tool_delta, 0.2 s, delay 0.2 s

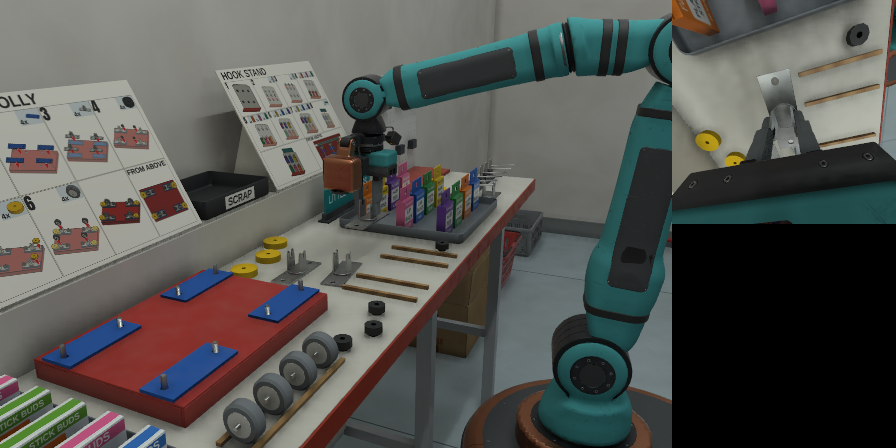R 58 350 1226, 0 100 0, 87 0 -50, 29. Base. Camera 447, -1 30 95, 100 2 0

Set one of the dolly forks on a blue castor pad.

R495500497500500500488 B500500500
